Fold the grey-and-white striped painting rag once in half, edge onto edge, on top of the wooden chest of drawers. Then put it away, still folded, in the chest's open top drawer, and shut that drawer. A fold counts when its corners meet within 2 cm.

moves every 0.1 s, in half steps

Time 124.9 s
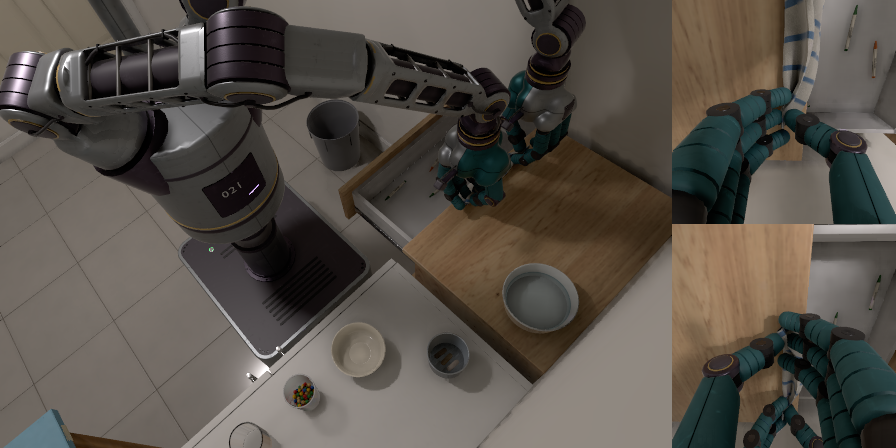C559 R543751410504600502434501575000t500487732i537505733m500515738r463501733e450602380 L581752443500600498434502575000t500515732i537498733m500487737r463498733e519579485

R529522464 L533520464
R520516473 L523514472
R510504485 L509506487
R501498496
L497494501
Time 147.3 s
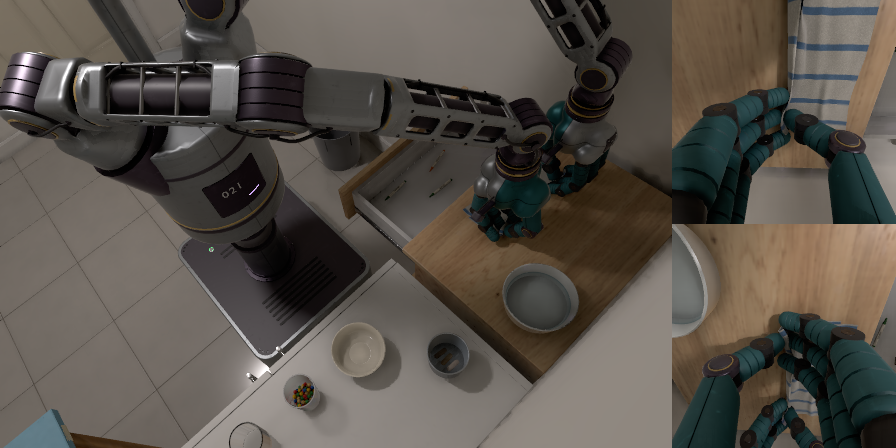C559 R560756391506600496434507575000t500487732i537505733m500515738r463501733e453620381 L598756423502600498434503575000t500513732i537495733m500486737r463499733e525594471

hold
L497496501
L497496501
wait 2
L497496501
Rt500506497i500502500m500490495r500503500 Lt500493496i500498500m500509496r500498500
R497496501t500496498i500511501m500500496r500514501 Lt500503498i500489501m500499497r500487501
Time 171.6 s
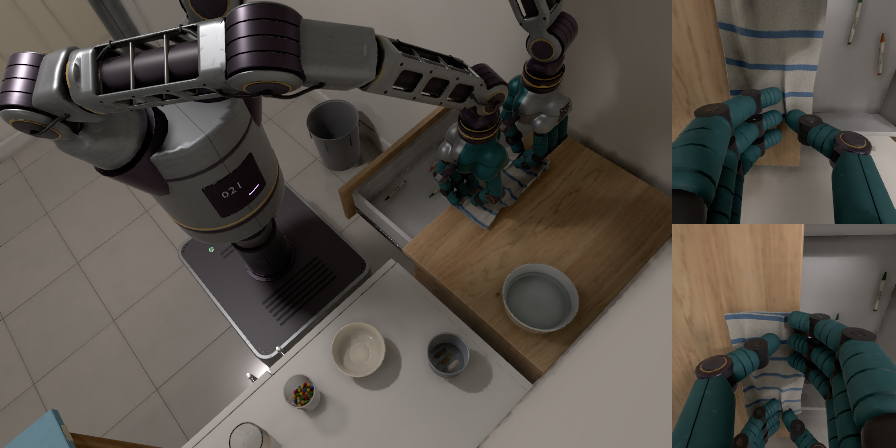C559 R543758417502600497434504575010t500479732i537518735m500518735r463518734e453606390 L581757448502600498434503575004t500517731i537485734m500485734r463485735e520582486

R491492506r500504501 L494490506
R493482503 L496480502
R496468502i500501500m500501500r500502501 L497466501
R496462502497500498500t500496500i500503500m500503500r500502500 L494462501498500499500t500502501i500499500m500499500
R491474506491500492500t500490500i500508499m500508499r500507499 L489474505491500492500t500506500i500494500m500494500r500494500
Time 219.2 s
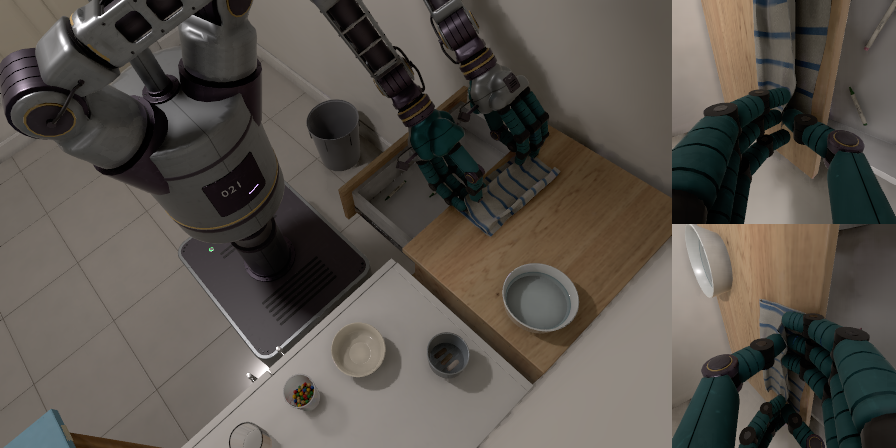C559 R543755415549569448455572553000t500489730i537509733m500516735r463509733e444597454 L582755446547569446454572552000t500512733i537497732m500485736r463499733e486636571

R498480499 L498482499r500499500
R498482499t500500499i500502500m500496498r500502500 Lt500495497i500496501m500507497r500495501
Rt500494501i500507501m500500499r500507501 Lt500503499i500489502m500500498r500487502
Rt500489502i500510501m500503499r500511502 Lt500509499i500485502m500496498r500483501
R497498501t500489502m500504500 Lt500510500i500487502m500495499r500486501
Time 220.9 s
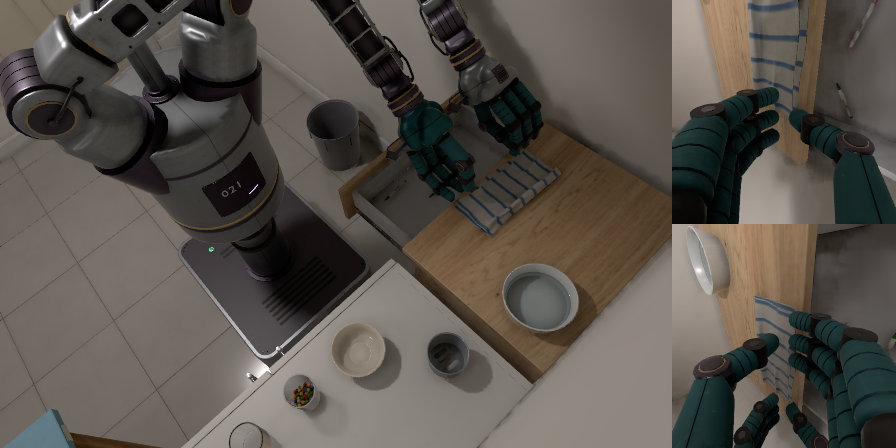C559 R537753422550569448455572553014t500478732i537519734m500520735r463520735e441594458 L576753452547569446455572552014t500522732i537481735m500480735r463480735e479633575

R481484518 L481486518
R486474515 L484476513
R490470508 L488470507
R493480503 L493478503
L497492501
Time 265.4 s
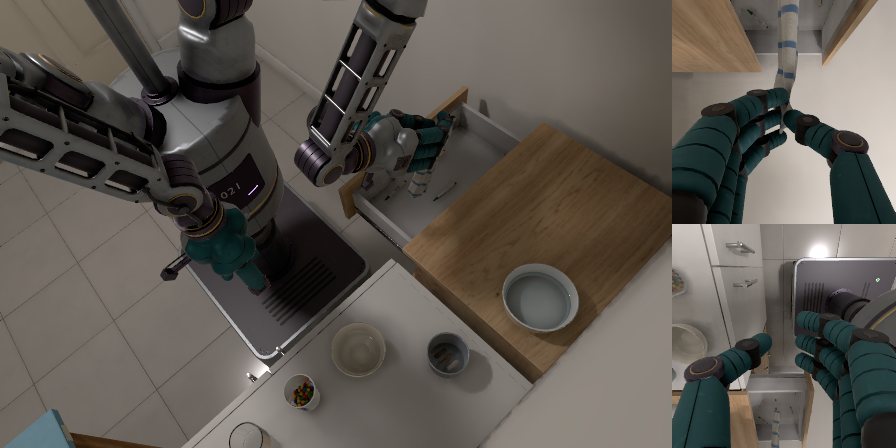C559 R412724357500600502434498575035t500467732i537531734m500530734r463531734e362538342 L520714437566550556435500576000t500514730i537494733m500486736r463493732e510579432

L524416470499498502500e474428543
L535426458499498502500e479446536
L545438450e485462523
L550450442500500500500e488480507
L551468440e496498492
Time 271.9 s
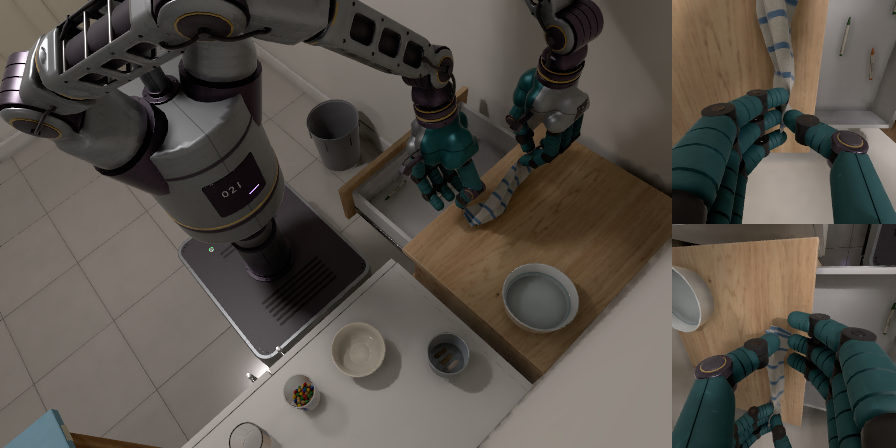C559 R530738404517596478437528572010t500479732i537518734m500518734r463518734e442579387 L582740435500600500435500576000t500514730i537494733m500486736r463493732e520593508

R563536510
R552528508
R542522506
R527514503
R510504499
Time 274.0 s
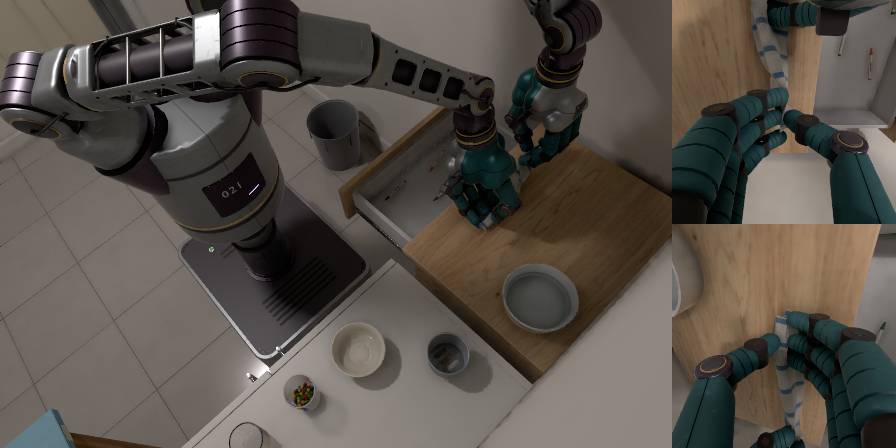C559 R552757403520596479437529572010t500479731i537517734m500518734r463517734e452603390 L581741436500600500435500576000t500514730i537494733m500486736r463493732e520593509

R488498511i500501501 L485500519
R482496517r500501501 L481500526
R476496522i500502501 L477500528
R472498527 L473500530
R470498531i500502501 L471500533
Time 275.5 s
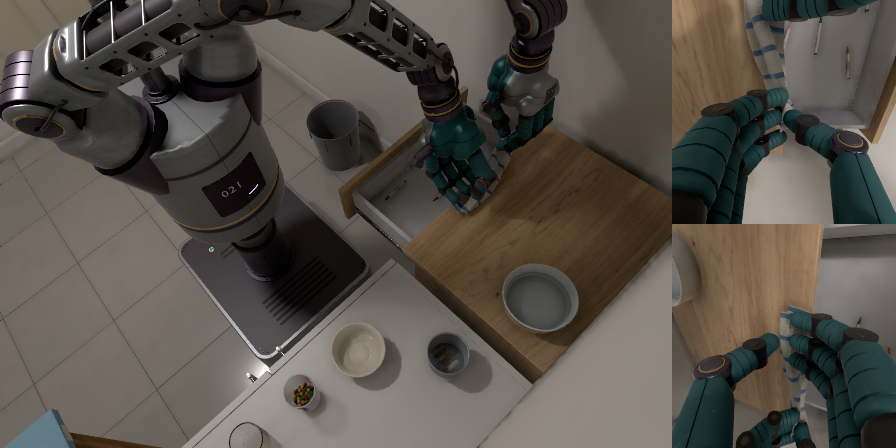C559 R541749415527592472439539569014t500478732i537521735m500520735r463520735e448586405 L570742450500600500435500576000t500514730i537494733m500486736r463493732e514586518

hold
hold
L496496502
hold
hold
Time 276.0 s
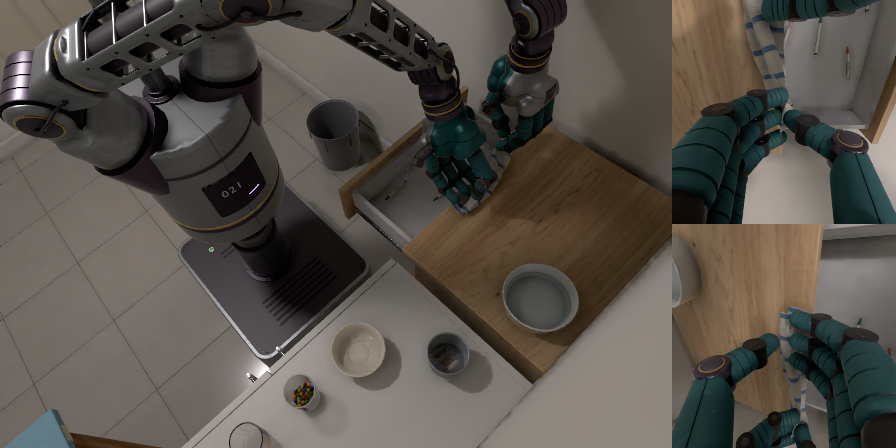C559 R541749415526592472439539569014t500477732i537520734m500520735r463520735e449587406 L570742450500600500435500576000t500514730i537494733m500486736r463493732e514586518

R496496502 L496496502
hold
hold
hold
hold
R486492510489500491500t500494500i500506500m500506499r500506499
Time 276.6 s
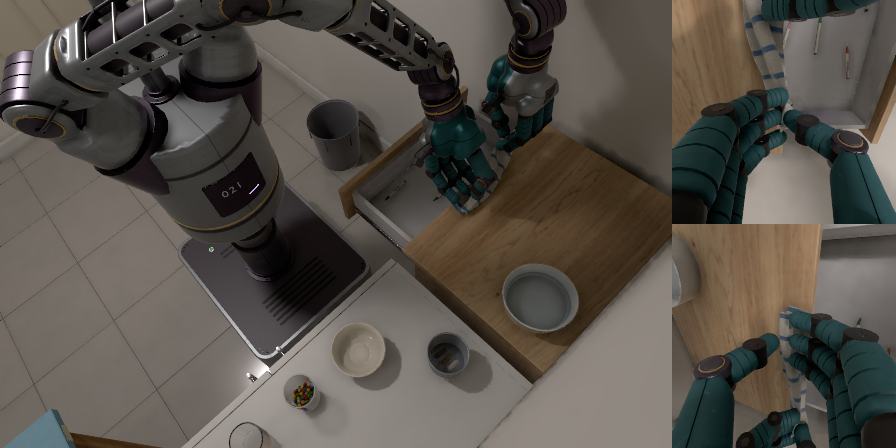C559 R541749415527592471440540569015t500477732i537520734m500520735r463520735e449587406 L570743450500600500435500576000t500514730i537494733m500486736r463493732e514586519

R474486521480500482500t500488500i500511500m500511499r500512499e489480600
R468482534475500479500t500484500i500516500m500516500r500516500
R467482531474500478500t500487500i500513500m500513500r500513500 L496494502
R470492528474502481500
R472504525476502482500t500496500m500503500
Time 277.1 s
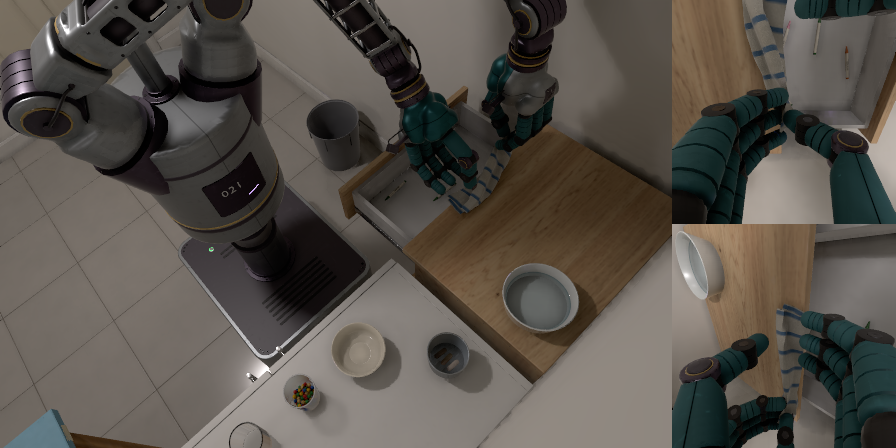C559 R534747422543578454449563559048t500461732i537537734m500537734r463537734e443582437 L570742451500600500435500576000t500514730i537494733m500486736r463493732e514586519

R477522521479500484500
R482536520485500490500 L498496499
R487542513490500493500
R491542506
R494538501 L496496499
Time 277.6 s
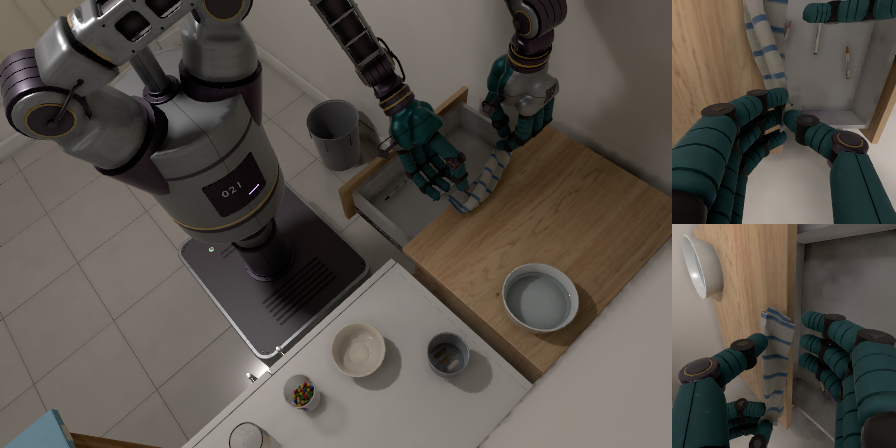C559 R531757425548569446454572552049t500460732i537538734m500537734r463537734e443595455 L570742450500600500435500576000t500514730i537494733m500486736r463493732e514586518

R497532501
R497518501
hold
hold
hold
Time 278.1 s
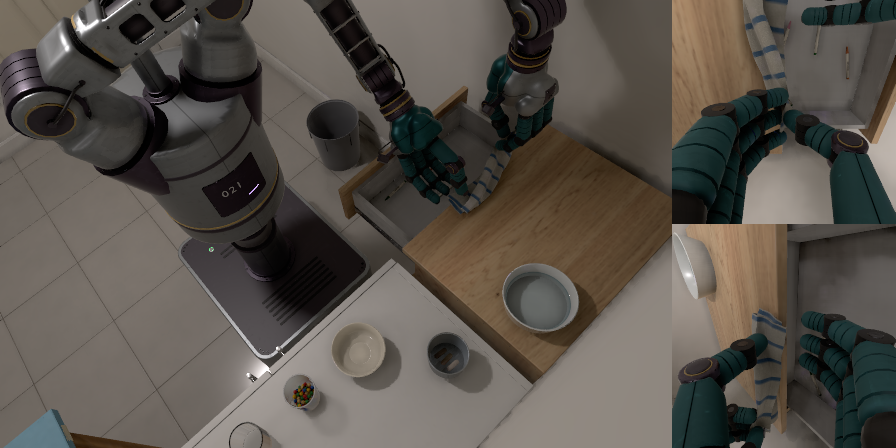C559 R531761425548569447454572552049t500460732i537538734m500537734r463537734e444599456 L570742450500600500435500576000t500514730i537494733m500486736r463493732e514586519

hold
hold
R498496499
hold
R498496499
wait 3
R503498492t500505500i500496500m500496500r500496500
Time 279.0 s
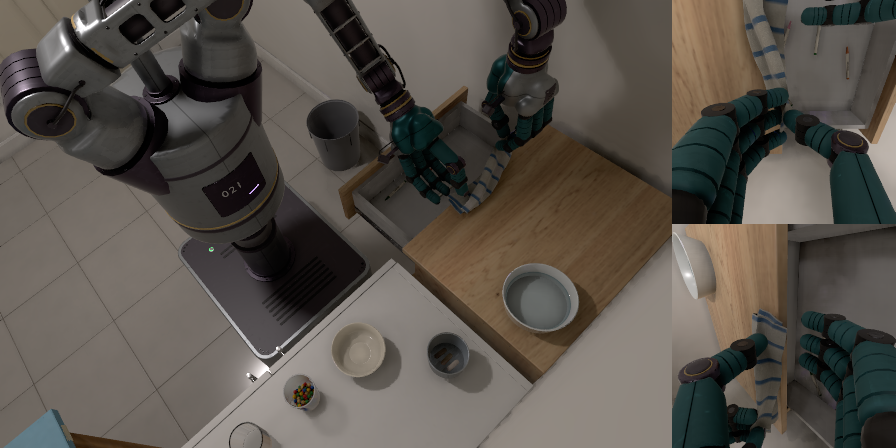C559 R532761425548570447454572552049t500460732i537538734m500537734r463537734e444599455 L570742450500600500435500576000t500514730i537494733m500486736r463493732e514586518

R507498486
R509498482i500496500m500496500
R508498484i500499500m500499500r500499500
R507496486t500501500i500499500m500499500r500499500
R506492487i500500501m500501500r500501500
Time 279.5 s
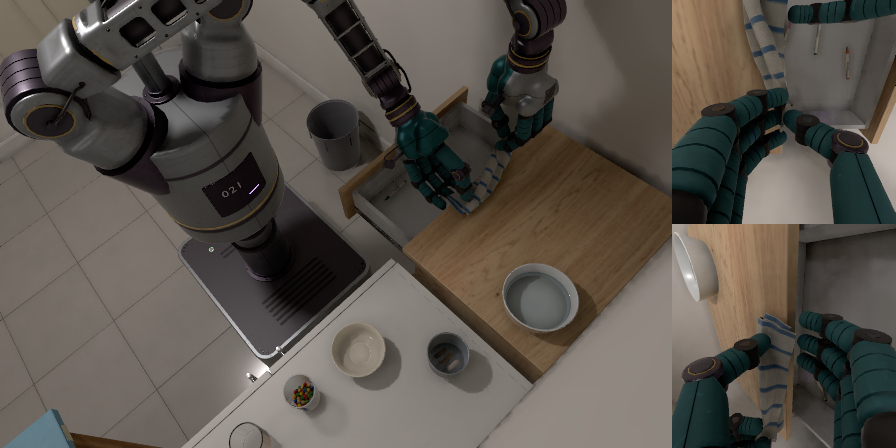C559 R534761421548570447454572552041t500465732i537534734m500533734r463534734e445599453 L570742450500600500435500576000t500514730i537494733m500486736r463493732e514586519

R503484492t500503499i500499500m500499500r500499500
R499478497t500502500i500497500m500497500r500497500
R498476499i500499499m500499500r500499500
R498478499i500498500m500499501
R498486499m500500501
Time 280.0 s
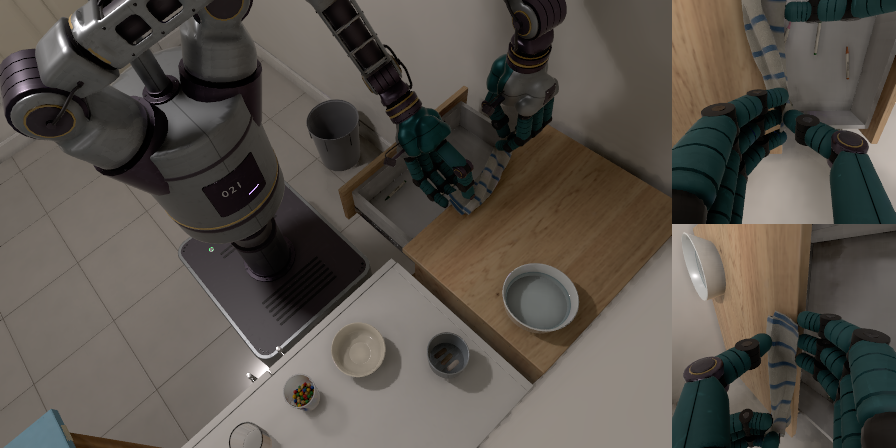C559 R535757419548570447454572552037t500466731i537532734m500532734r463532734e444596451 L570742450500600500435500576000t500514730i537494733m500486736r463493732e514586519

Rt500503499i500498500m500498500r500499500
R497496501t500499500i500501500m500499499r500501500
Rt500503499i500499499m500498499r500499500
Rt500500501i500499500m500499500
Rt500501500i500499500r500500501
Rt500503500i500498500m500498500r500499500
R496500502t500499500i500500501m500500501r500498500
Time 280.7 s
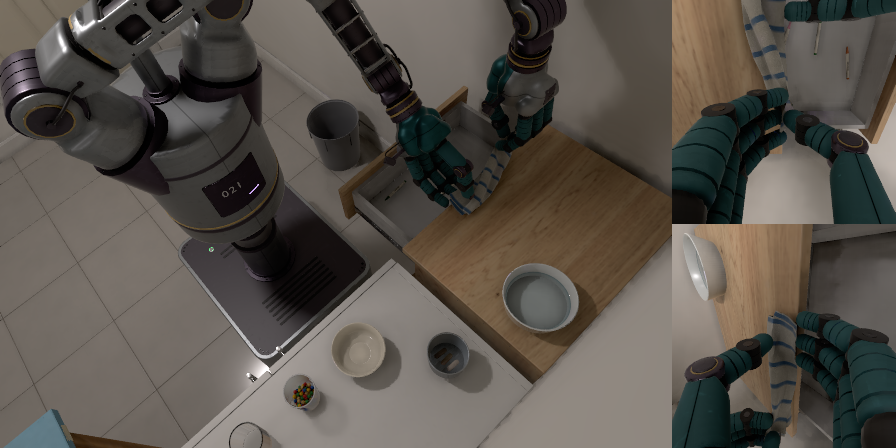C559 R535757420548570447454572552032t500469731i537530734m500529734r463532734e444596451 L570742450500600500435500576000t500514730i537494733m500486736r463493732e514586519

R492506504m500501500r500498500
R490512508i500501500m500501500
R491514506
R494516506
R495516504
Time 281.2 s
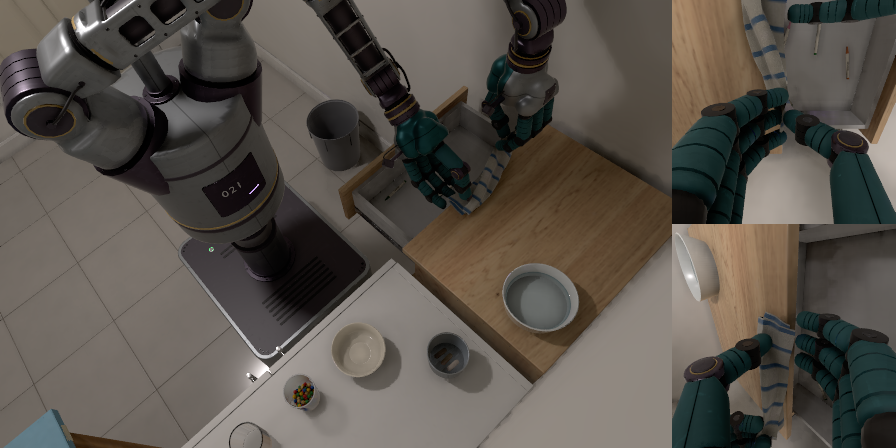C559 R534761421548569447454572552035t500467732i537530734m500530735r463530735e445599453 L570742450500600500435500576000t500514730i537494733m500486736r463493732e514586518

R496516502
R497516501
R496510502
R492502504
R490498508
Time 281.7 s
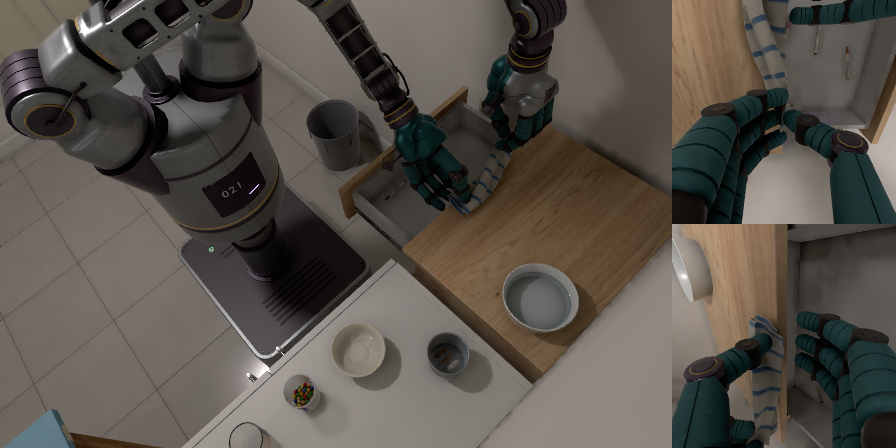C559 R533765422548569447454572552035t500467732i537531734m500530735r463530735e445602454 L570742450500600500435500576000t500514730i537494733m500486736r463493732e514586518

R490496508
R490496508
R490496508
R493496507
R495496504t500501501
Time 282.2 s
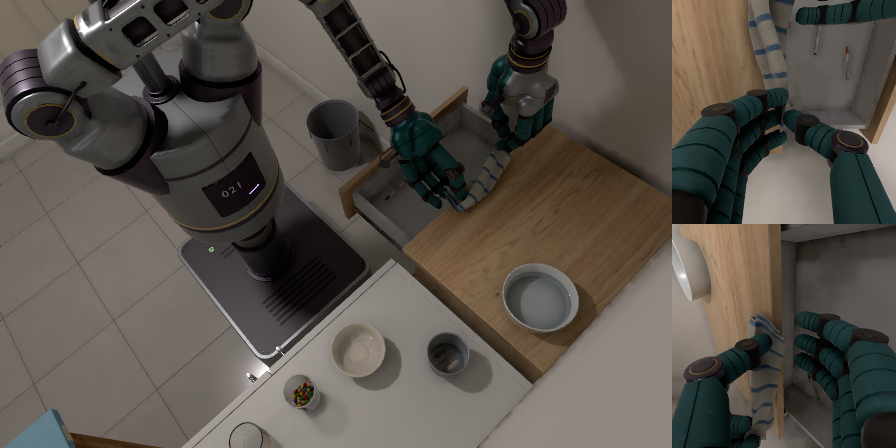C559 R532765424548569447454572552035t500467732i537531734m500530735r463530735e445602456 L570742450500600500435500576000t500514730i537494733m500486736r463493732e514586518

hold
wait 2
R498490499t500502499
R498484499t500505499i500499500m500498500r500498500
R497486501t500504499i500498500
R494490501t500508500i500493500m500492500r500493500
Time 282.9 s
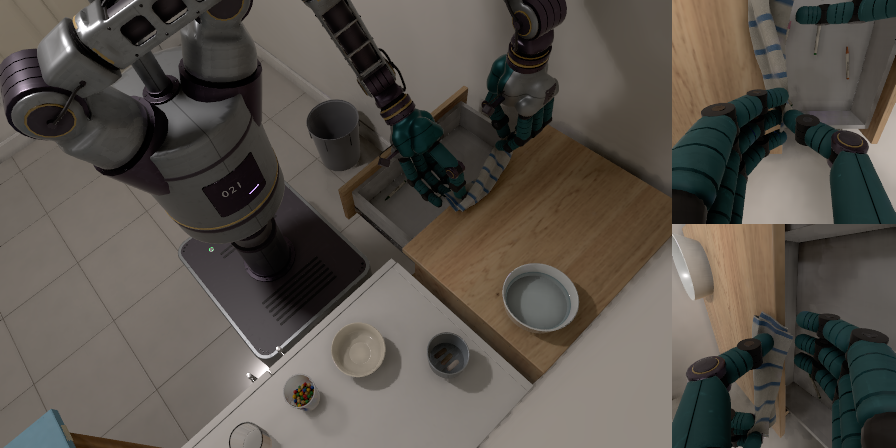C559 R532763424548570447454572552031t500470732i537530734m500529734r463529735e444600455 L570742450500600500435500576000t500514730i537494733m500486736r463493732e514586518

R496492499t500511500i500489500m500488500r500488500
R499490497t500505500i500496500m500495500r500495500
R502488497t500505500i500495500m500495500r500495500
R502488494t500505500i500495500m500495500r500495500
R502490494i500495500
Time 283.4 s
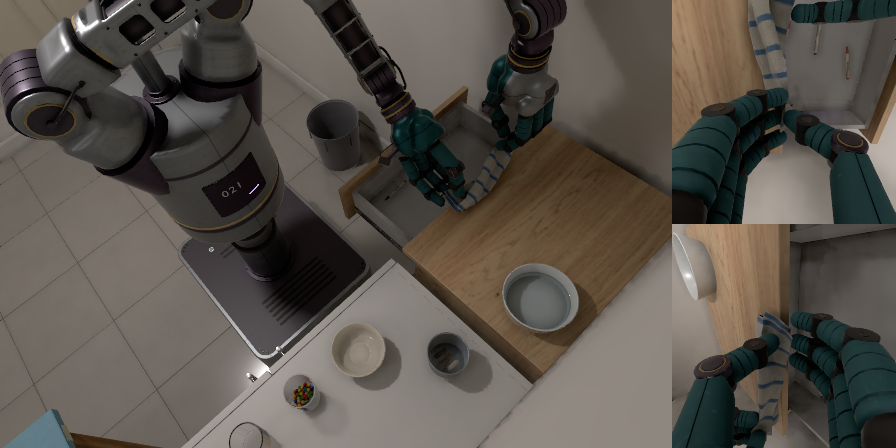C559 R532761423548570447454572552014t500478732i537522734m500520735r463520735e444599455 L570742450500600500435500576000t500514730i537494733m500486736r463493732e514586518

R502490494t500505500i500495500m500495500r500495500
Rt500505500i500495500m500495500r500495500
Rt500505500i500495500m500495500r500495500
R497496501t500505500i500495500m500495500r500494500
Rt500505500i500495500m500494500r500494500
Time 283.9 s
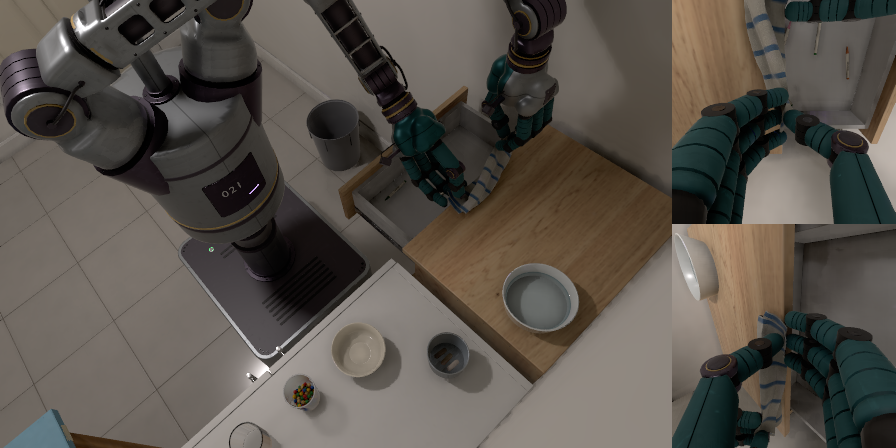C559 R533760422548570447454572552000t500485732i537513735m500514735r463512735e444598454 L570742450500600500435500576000t500514730i537494733m500486736r463493732e514586519

Rt500506500i500495500m500493499r500494500
Rt500502499i500495500m500497499r500495500
Ri500495500
Rt500507497i500499499m500492497r500498499
Rt500512495i500498498m500490496r500497498
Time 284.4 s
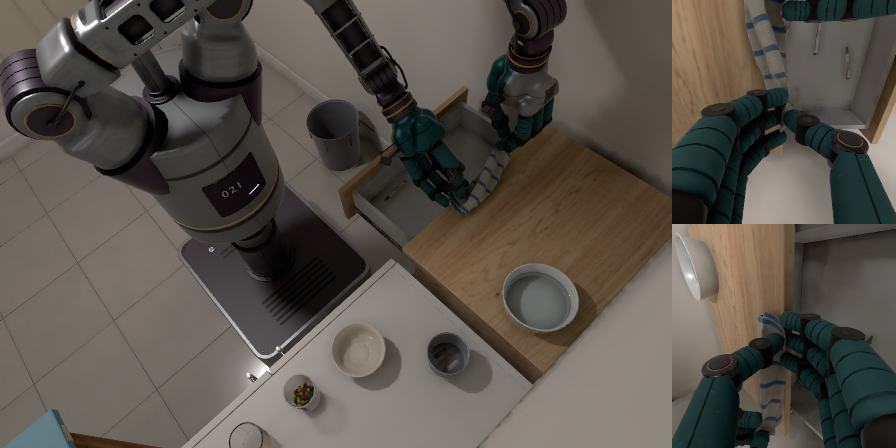C559 R533760423548570447454572552000t500486733i537506734m500514736r463504734e444598454 L570742450500600500435500576000t500514730i537494733m500486736r463493732e514586518

Rt500515494i500497498m500489496r500496497
hold
hold
Rr500499500
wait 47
R497488501
R497478501
R497474501
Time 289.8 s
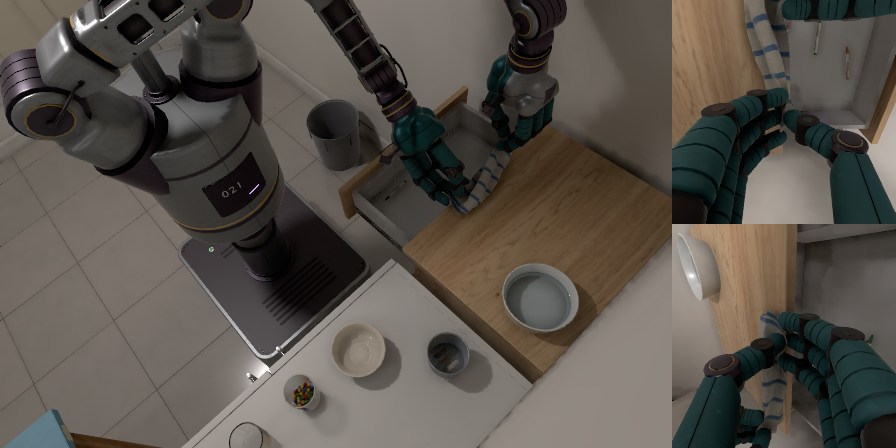C559 R533758423549569447454572552000t500488732i537504732m500515737r463501732e444596454 L570742450500600500435500576000t500514730i537494733m500486736r463493732e514586518

R498476499
R501478496
R502476494
R503476492
R503478492
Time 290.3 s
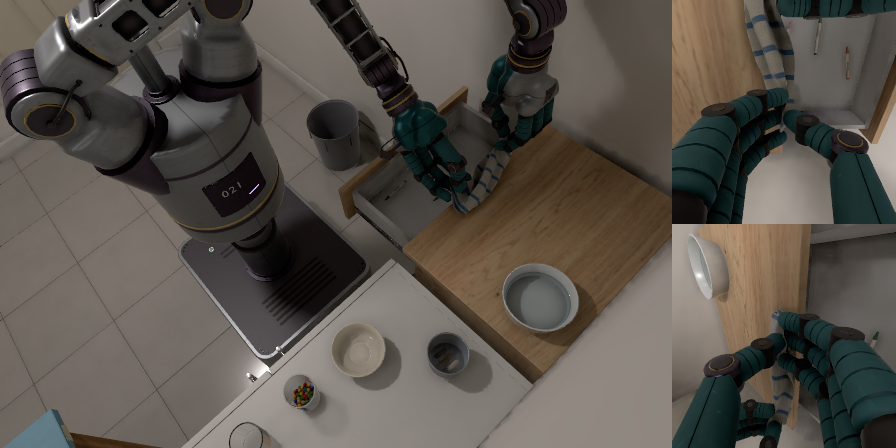C559 R533753422548570447454572552000t500488732i537504732m500515737r463501732e443592452 L570742450500600500435500576000t500514730i537494733m500486736r463493732e514586518

hold
R500492500
hold
hold
hold
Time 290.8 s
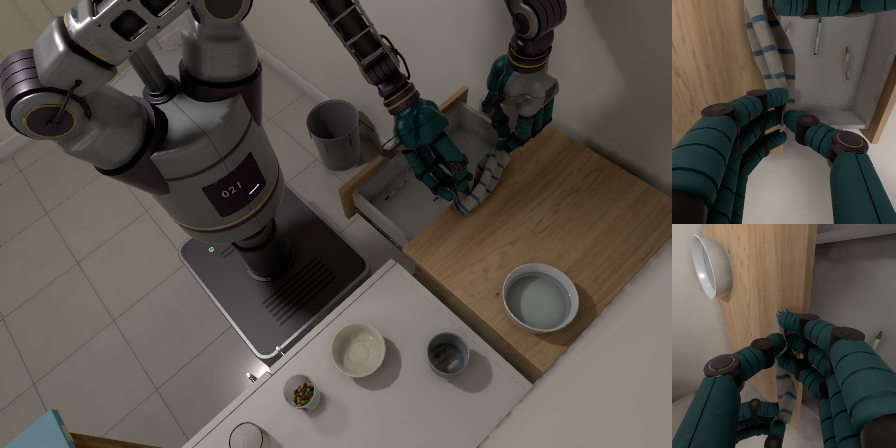C559 R534751421548570447454572552000t500488732i537504732m500515737r463501732e443591451 L570742450500600500435500576000t500514730i537494733m500486736r463493732e514586519

hold
hold
hold
hold
Rm500487495
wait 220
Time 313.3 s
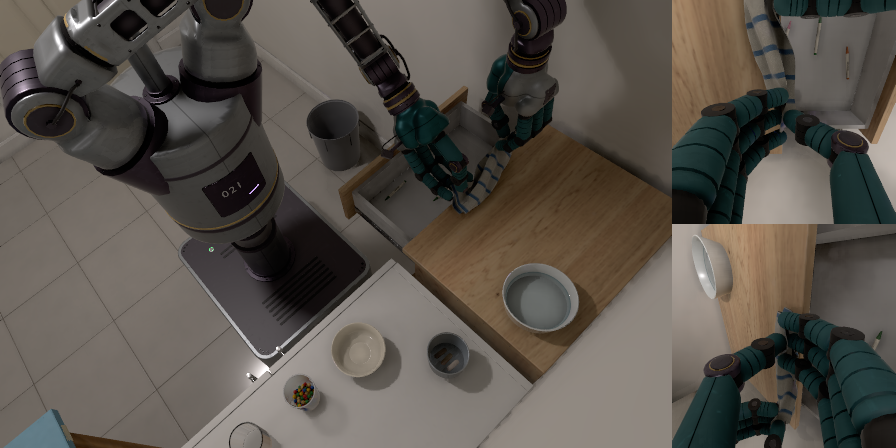C559 R534751421548570447454572552000t500489732i537504732m500516737r463501732e443591451 L570742450500600500435500576000t500514730i537494733m500486736r463493732e514586519

R492506504t500513495m500486495r500499500
R488514511t500514494i500499500m500485495
R486518515
R486518515i500499499r500499499
R484518513m500484494
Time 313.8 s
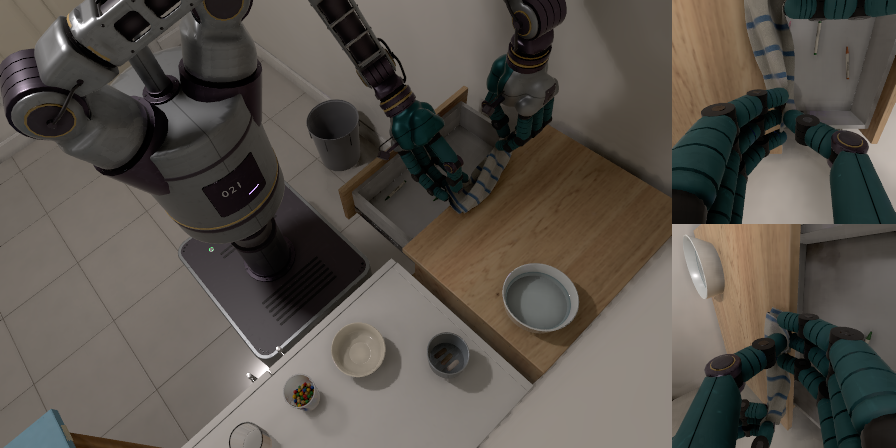C559 R532756424548570447454572552000t500490732i537502732m500516738r463500732e443594454 L570742450500600500435500576000t500514730i537494733m500486736r463493732e514586518

R487518513
R488518511
R489518510
R492510504t500506496i500505501m500489495r500506501
Rt500494499i500514503m500499497r500516503
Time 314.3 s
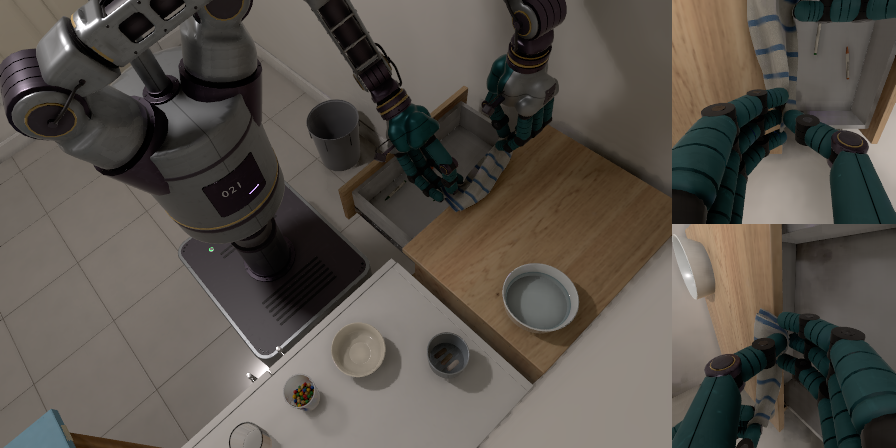C559 R530761426548569447454572552000t500490732i537503732m500517738r463500731e443598457 L570742450500600500435500576000t500514730i537494733m500486736r463493732e514586518

Rt500485500i500519503m500505497r500520503
Rt500484501i500516502m500507498r500518502
R497496501t500487501m500507499
Rt500495500
Rt500499500i500501500m500501500
Rt500498500i500503500m500503500r500503500
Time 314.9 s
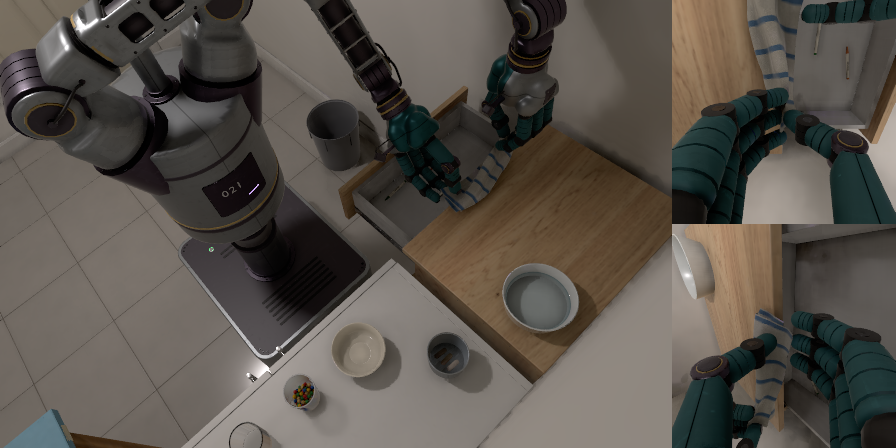C559 R530761427548570447454572552021t500474732i537523735m500523734r463523734e443598457 L570742450500600500435500576000t500514730i537494733m500486736r463493732e514586518

R499498502t500493500i500507500m500507500r500508500
R502502501i500507500
R506502494
R510502488
R509504487
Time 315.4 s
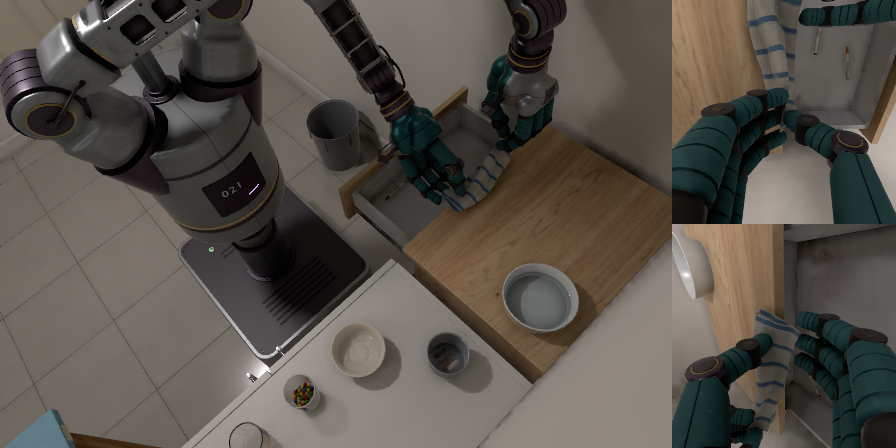C559 R532762425548570447454572552034t500467732i537530735m500530734r463530734e444600456 L570742450500600500435500576000t500514730i537494733m500486736r463493732e514586518

R504508491
R501510496
R498510499
R497504501
R496500502
